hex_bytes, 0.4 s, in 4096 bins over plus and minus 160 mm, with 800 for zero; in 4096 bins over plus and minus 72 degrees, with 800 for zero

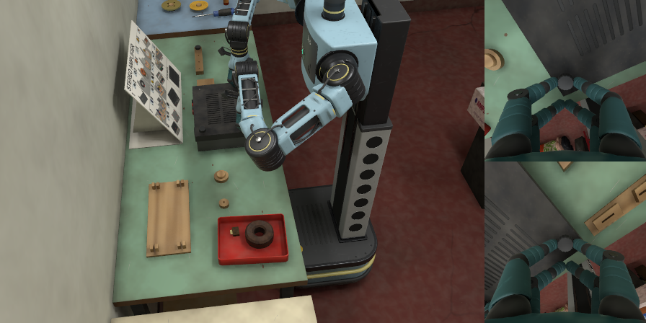R -48 1112 1445, 0 100 0, 55 0 83, 19, tips 18 -17 130, 19 18 130, -19 9 127, -19 -7 127. L -21 1112 1212, 0 100 0, 38 0 93, 19, tips 19 18 131, 19 -17 131, -19 -7 127, -19 6 127. Base. Camera 2030, -3 73 68, 100 4 0

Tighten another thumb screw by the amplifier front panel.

84175A7F37FB7FDCEAF6A7FF80C8008007F180380080080080081280484375B801802800CD9F708017F47F7800800800800800800800800800800800800
